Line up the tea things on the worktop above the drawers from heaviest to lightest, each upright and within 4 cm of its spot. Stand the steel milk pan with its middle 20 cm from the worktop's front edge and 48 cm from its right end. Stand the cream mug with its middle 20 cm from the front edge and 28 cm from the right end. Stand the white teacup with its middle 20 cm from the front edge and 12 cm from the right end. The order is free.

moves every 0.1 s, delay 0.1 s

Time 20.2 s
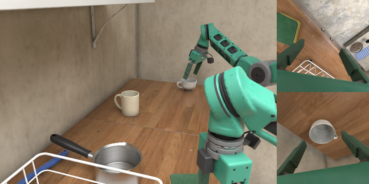C521 R568598575475595521436500423104e621567481 L537601352501600500521500402104e624574335

R489491486
R484489479500498500500
R479489474500497500500
R474490467500496500500
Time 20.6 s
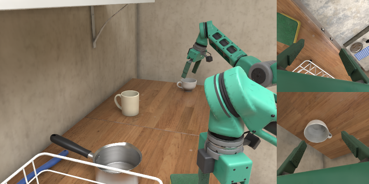C521 R564595571475594521437500423104e620567479 L537601352501600500521500402104e624574335

R469490462500495500500
R466492460500495500500
R465492460500495501500e493498485 Le500501500
R465493461500495501500
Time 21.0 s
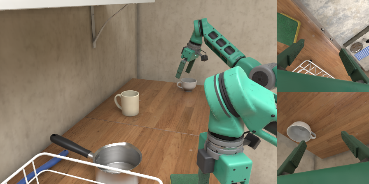C521 R553591557473594520441500419104e618568473 L537601352502600500521500402104e624574335

R464493460500494501500
R463494460500494500500
R463495461499495500500
R463495461500495501500
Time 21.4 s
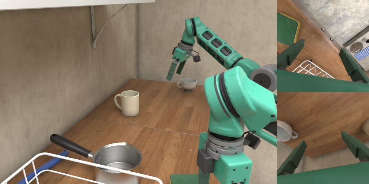C521 R537588540471594518448500414104e614568467 L537601352502600500521500402104e624574335

R464495461500495501500
R463495460500494501500
R463495461500495501500
R462496462500495501500
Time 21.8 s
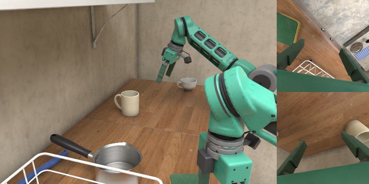C521 R523587524469594516454500411104e609567464 L537601352501600500521500402104e624574335

R461496462500495501500
R461497463500494500500
R460499465500495500500
R462502472500496501500
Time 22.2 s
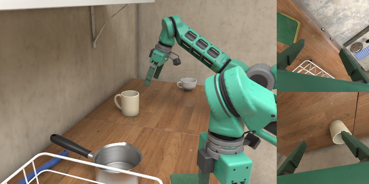C521 R510585512468594514459500409104e604566462 L537601352501600500521500402104e624574335

R465507481
R473511490
R480513496
R488511499
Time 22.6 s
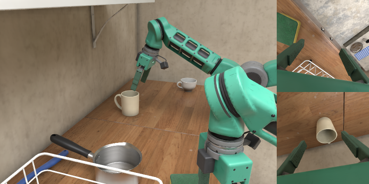C521 R496588503467594513463500407104e597564461 L537601352501600500521500402104e624574335

R494508501
R498505501
hold
hold
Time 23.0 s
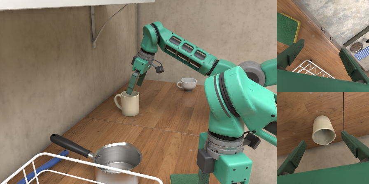C521 R493591503467593513463500407104e595564461 L537601352501600500521500402104e624574335

hold
R499502501
R498505501
R496510502
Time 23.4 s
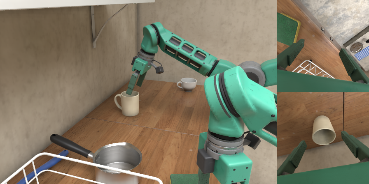C521 R493592503467593513463500407104e595564461 L537601352501600500521500402104e624574335

R494514502
R492520502
R491525503
R490529504
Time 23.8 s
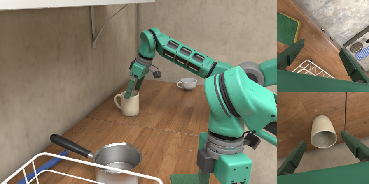C521 R490599504467593513463500407104e594565461 L537601352501600500521500402104e624574335

R490529504
R491525503
R493519503
R495513502
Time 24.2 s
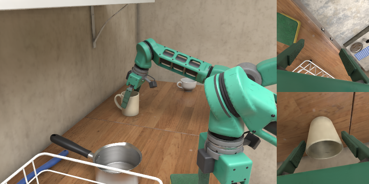C521 R486609506467593513463500407104e592565462 L537601352501600500521500402104e624574335

R497509501
hold
R500501500
hold
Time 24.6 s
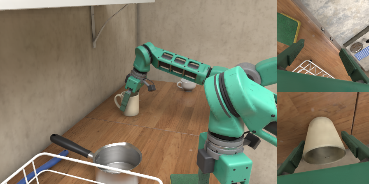C521 R486611506467593513463500407104e592566462 L537601352501600500521500402104e624574335

R500500500500499500469
R500500500
R500500500500500500500
hold
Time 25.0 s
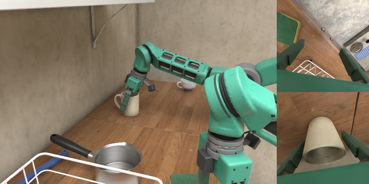C521 R486611506467593513463500407102e592566462 L537601352501600500521500402104e624574335

hold
hold
hold
hold
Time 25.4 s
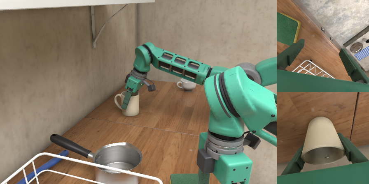C521 R486611506467593513463500407078e592566462 L537601352501600500521500402104e624574335

hold
R500500500500500500494
hold
hold
hold
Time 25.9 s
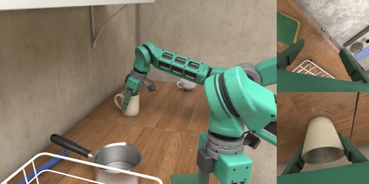C521 R486611506467593513463500407078e592566462 L537601352501600500521500402104e624574335

hold
hold
hold
R500498500
R501495501
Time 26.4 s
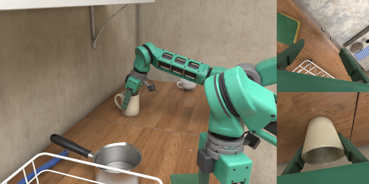C521 R486611506467593513463500407078e592566462 L537601352501600500521500402104e624574335

R503489501
R506484503
R511481506
R518481510
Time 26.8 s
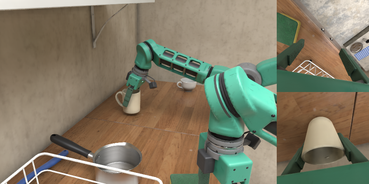C521 R488607507467593513463500407078e593566462 L537601352501600500521500402104e624574335

R525482514500502500500
R530484518500503500500
R534488520500503500500
R535491520500503500500
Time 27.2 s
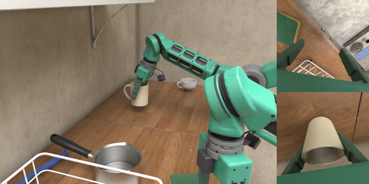C521 R497601512467593514461500408078e598567463 L537601352502600500521500402104e624574335

R536494520500504499500
R535496520500504499500
R535497521500503500500
R536499521500503500500
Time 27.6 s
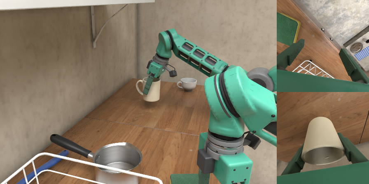C521 R511599519468593515457500410078e605570463 L537601352502600500521500402104e624574335

R536499521500503500500
R536500521500504499500
R536499521500504500500
R537500521500503500500
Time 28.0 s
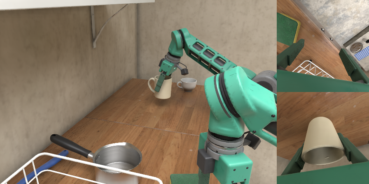C521 R527599529468593517452500412078e614573463 L537601352502600500521500402104e624574335

R537501520500503500500
R536502520500503499500
R535503520500503500500
R534506519500503500500
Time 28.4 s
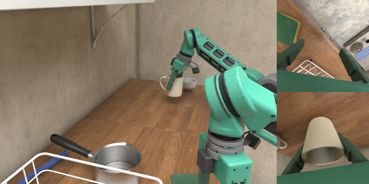C521 R539600535469593518449499414078e619575462 L537601352502600500521500402104e624574335

R529512515
R522516511
R513518507
R507516504
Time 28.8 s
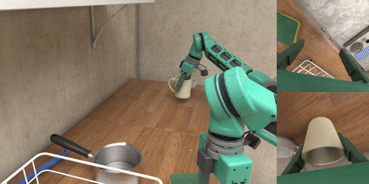C521 R550606541469593518447499415078e625577461 L537601352502600500521500402104e624574335

R503513502
R501508501
R500505501
R500504500
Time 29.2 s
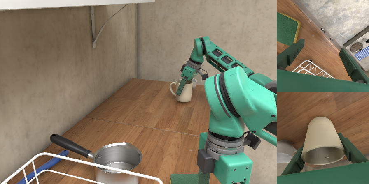C521 R551610541469593518447499415078e626578460 L537601352501600500521500402104e624574335

R500503500
R500502500
hold
hold
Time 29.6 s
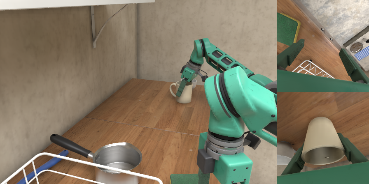C521 R551611541470593518447500415078e626579460 L537601352501600500521500402104e624574335

R500500500500500500526
hold
hold
hold
hold
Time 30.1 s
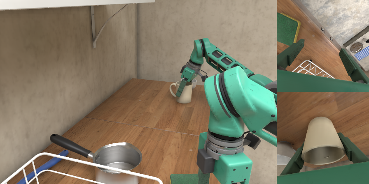C521 R551611542469593519447500415085e626579460 L537601352501600500521500402104e624574335

hold
hold
hold
R500499500
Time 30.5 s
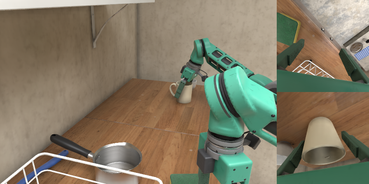C521 R551611541469593518447500415104e626579460 L537601352501600500521500402104e624574335

R501495499
R503488498
R508477496
R511467494
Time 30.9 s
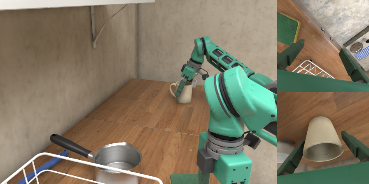C521 R552608541469593518447500415104e626579460 L537601352501600500521500402104e624574335

R513461493
R512461492
R509469494
R506479496
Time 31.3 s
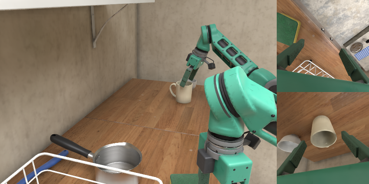C521 R557593538469593519447500415104e627576460 L537601352502600500521500402104e624574335

R503491498
hold
R500500500
hold
hold
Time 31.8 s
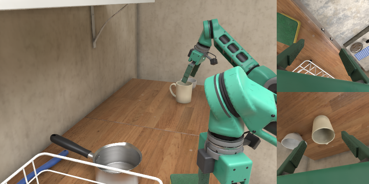C521 R558590537469593518447500415104e626575460 L537601352501600500521500402104e624574335

R499498497
R497497494
R493495488
R489495482500499500500
